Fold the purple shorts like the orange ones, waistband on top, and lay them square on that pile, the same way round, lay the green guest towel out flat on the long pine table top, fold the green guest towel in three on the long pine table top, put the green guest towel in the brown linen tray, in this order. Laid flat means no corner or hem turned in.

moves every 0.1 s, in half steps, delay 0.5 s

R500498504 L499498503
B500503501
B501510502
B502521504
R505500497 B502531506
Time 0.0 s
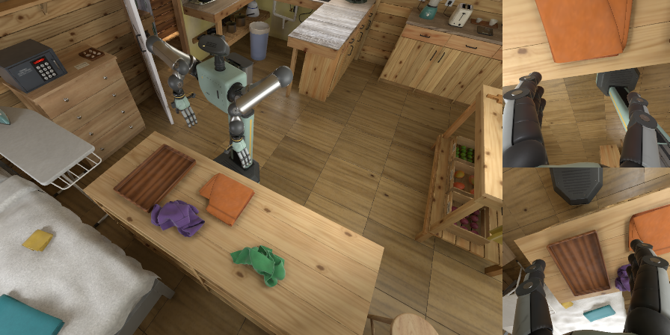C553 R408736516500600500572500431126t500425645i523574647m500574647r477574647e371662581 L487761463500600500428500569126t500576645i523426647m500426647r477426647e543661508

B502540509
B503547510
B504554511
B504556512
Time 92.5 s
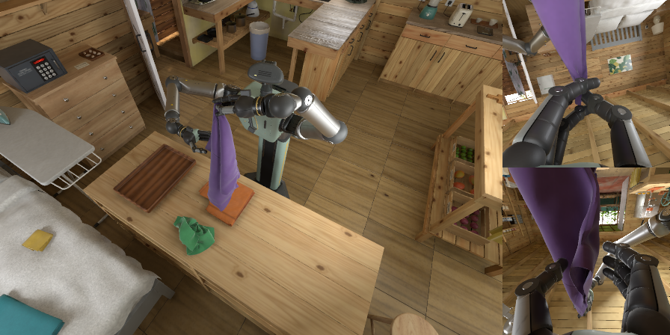C553 R455714440584503446554503584052t500463645i523533647m500533647r477533647e390709560 L475635414411531534457471415000t500499641i523510641m500486651r477510641e590669422

Rt500505500i500495500m500494500r500495500
Rt500505500i500495500m500494500r500495500
Rt500505500i500495500m500494500r500495500
Rt500505500i500495500m500494500r500495500
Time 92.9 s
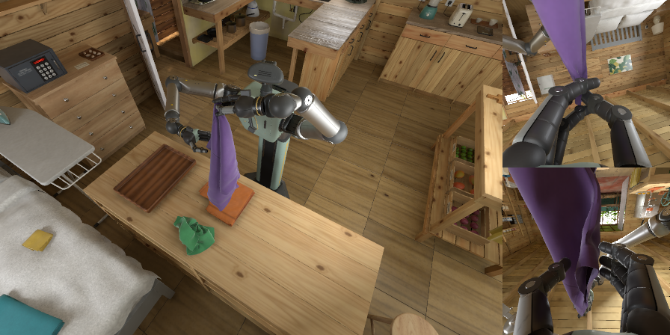C553 R455714440584503446554503584042t500468645i523527647m500527647r477527647e390709560 L475635414411531534457471415000t500499641i523510641m500486651r477510641e590669422

Rt500505500i500495500m500494500r500495500
Rt500505500i500495500m500494500r500495500
Rt500505500i500495500m500494500r500495500
Rt500505500i500495500m500494500r500495500
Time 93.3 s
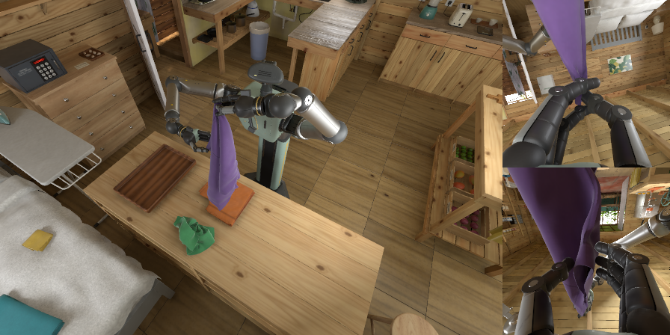C553 R455714440584503446554503584030t500473645i523521647m500521647r477522647e390709560 L475635414411531534457471415000t500499641i523510641m500486651r477510641e590669422

Rt500505500i500495500m500494500r500495500
Rt500505500i500494500m500494500r500495500
Rt500505500i500494500m500494500r500495500
Rt500505501i500494500m500494500r500494500
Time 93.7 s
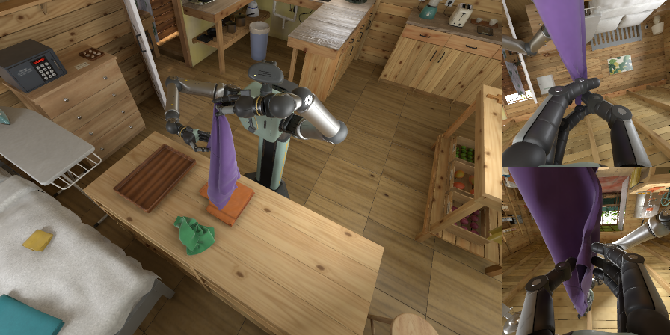C553 R455714440584503446554503584018t500478645i523516647m500514647r477516647e390709560 L475635414411531534457471415000t500499641i523510641m500486651r477510641e590669422

Rt500505500i500494499m500494499r500494499
Rt500505500i500494500r500494500
Rt500507499i500495500r500495500
Rt500503499i500499500m500496498r500500499
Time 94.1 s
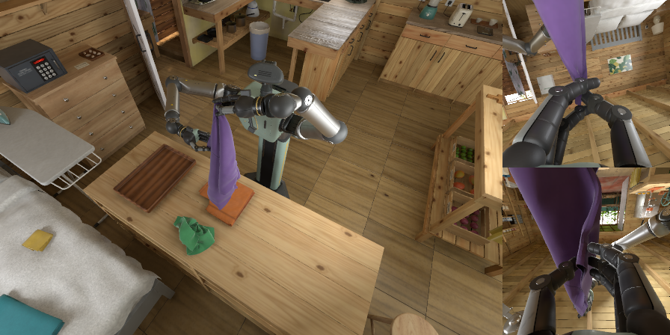C553 R455714440584503446554503584007t500483645i523510647m500508647r477511647e390709560 L475635414411531534457471415000t500499641i523510641m500486651r477510641e590669422

Rt500512495i500496497m500491496r500496498
Rt500520490i500491495m500485494r500492496
Rt500525487i500489494m500482492r500489495
hold
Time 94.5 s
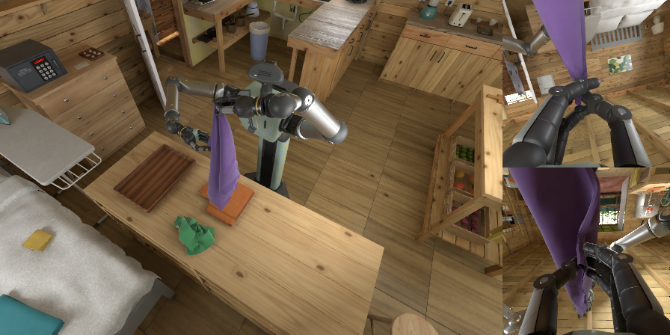C553 R455714440584503446554503584001t500486646i523504647m500505648r477505647e390709560 L475635414411531534457471415000t500499641i523510641m500486651r477510641e590669422

hold
Rr500496498
Ri500499500
hold
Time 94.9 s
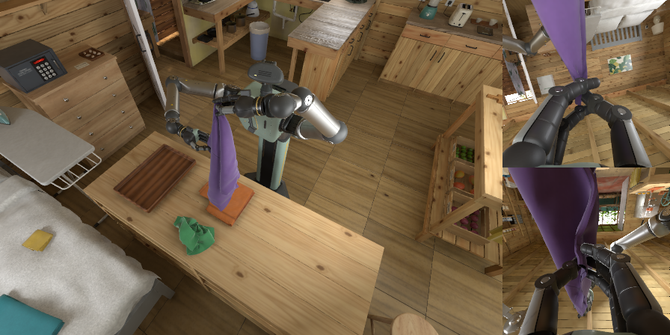C553 R455714440584503446554503584000t500488646i523500645m500506648r477501645e390709560 L475635414411531534457471415000t500499641i523510641m500486651r477510641e590669422

hold
hold
hold
hold
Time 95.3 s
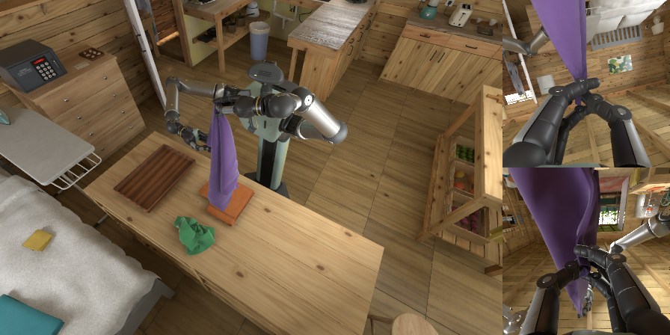C553 R455714440584503446554503584000t500492645i523492641m500509649r477495643e390709560 L475635414411531534457471415000t500499641i523510641m500486651r477510641e590669422

hold
hold
hold
hold
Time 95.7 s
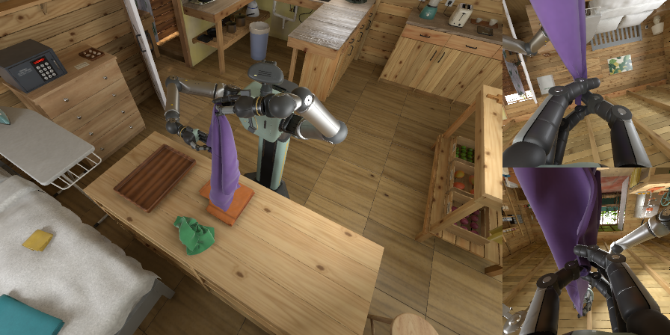C553 R455714440584503446554503584000t500492645i523492642m500509649r477495643e390709560 L475635414411531534457471415000t500499641i523510641m500486651r477510641e590669422

hold
hold
hold
hold
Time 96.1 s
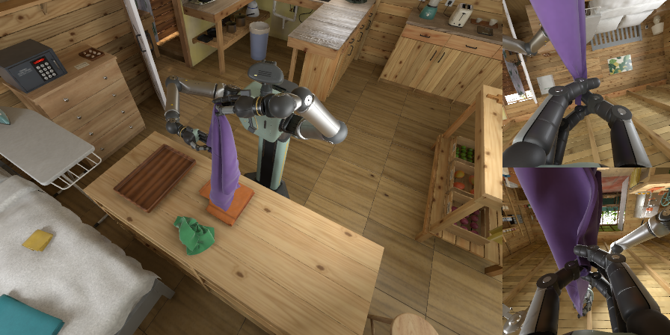C553 R455714440584503446554503584000t500492645i523492642m500509649r477495643e390709560 L475635414411531534457471415000t500499641i523510641m500486651r477510641e590669422

hold
hold
hold
hold
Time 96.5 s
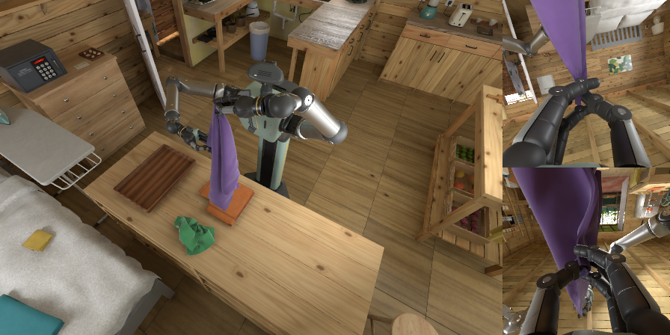C553 R455714440584503446554503584000t500492645i523492642m500509649r477495643e390709560 L475635414411531534457471415000t500499641i523510641m500486651r477510641e590669422

hold
hold
hold
hold
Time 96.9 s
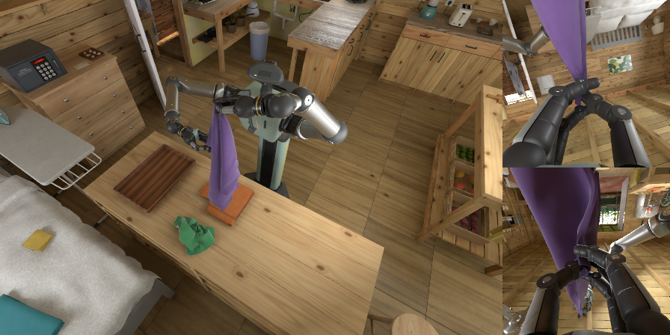C553 R455714440584503446554503584000t500492645i523492642m500509649r477495643e390709560 L475635414411531534457471415000t500499641i523510641m500486651r477510641e590669422

hold
R495494503500502504500 L510500497497498499500
R489490504499504510500 L516504491492496498500
R481484506496506518500 L524506486489496497500
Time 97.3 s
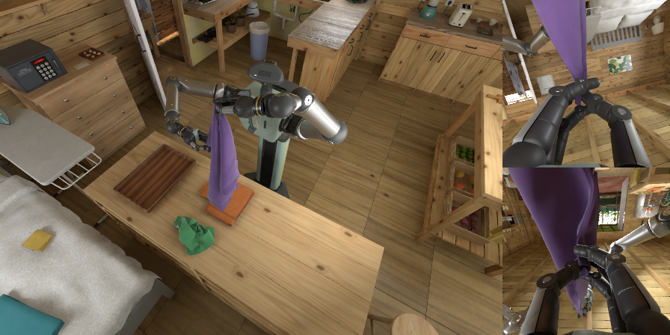C553 R455714440584503446554503584000t500492645i523492642m500509649r477495643e390709560 L475635414411531534457471415000t500499641i523510641m500486651r477510641e590669422

R476480506496506523500i500499500 L529510482486496496500
R472476504497508524500 L529514477485494494500
R471476502497508524500 L527520478484494493500
R471474502497508524500 L525522479484494493500
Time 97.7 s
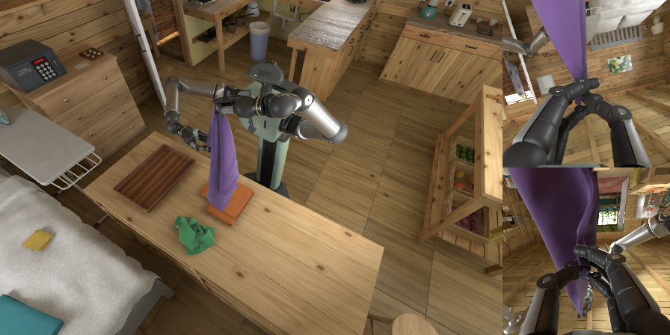C553 R454714439584504446554504584000t500492645i523492642m500509650r477495643e390709560 L475635414411531534457470415000t500499641i523510641m500486651r477510641e591668422

R474472503497508524500 L526522481485494494500
R475470505497508524500 L528522480485494494500
R475468505496508525500 L528524480485494494500
R474466503497508527500 L526526481484494493500
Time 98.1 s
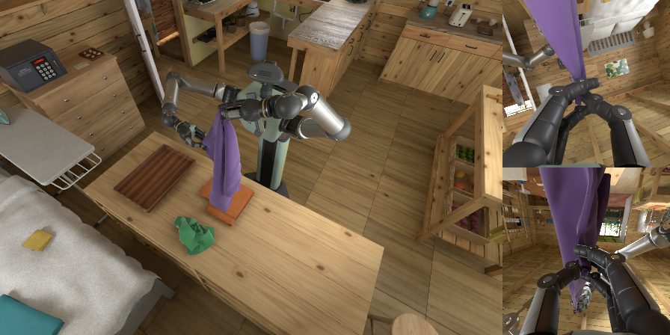C553 R449711440580515442557514581000t500493644i523491642m500509650r477494642e391704564 L481638409411537527459463416000t500499641i523510641m500486651r477510641e594667425

R473464501497508527500e515456503 L526530481484494493500
R473460501497508524500 L524532482485494494500
R475460500497508524500 L524534485485494494500
R477460496497508524500 L523534483484494493500
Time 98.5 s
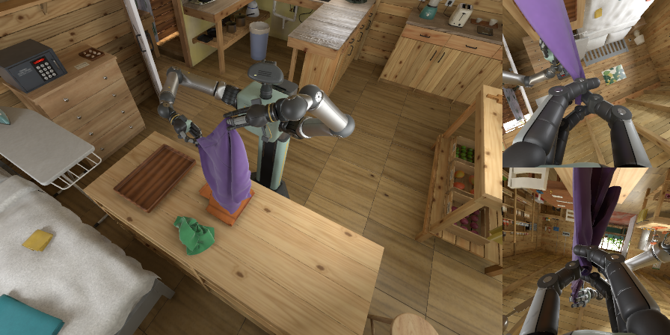C553 R442705440572528437558526577000t500493644i523491642m500510650r477493642e393698567 L486643404412543519461456419000t500499641i523510641m500486651r477510641e599665428

R479458496496508525500 L521532484483494494500e514512497
R483460494496508525500 L517532489485494494500t500488493
R486462492496508525500 L513536490485494494500e509520488
R489464492497508524500 L512532493485494494500
